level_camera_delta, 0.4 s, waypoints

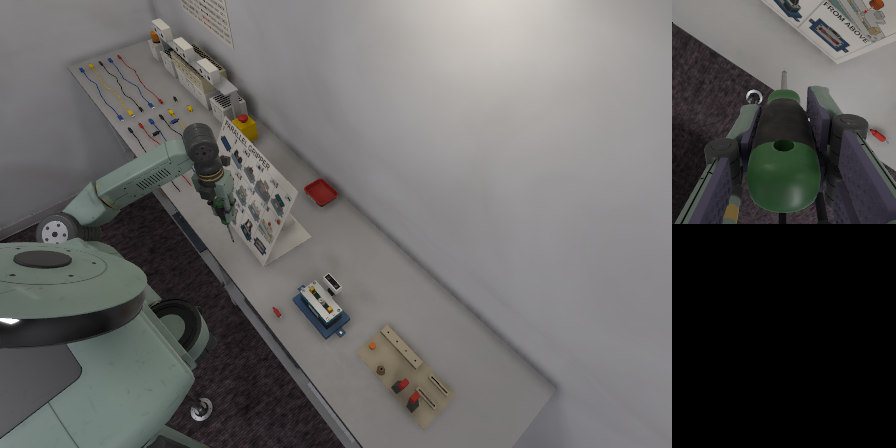R -286 845 658, 0 100 0, 97 0 -25, 30. Base. Camera 1094, 2 81 59, 100 -3 0

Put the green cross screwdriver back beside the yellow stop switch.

R500500500500500500470 B504530500
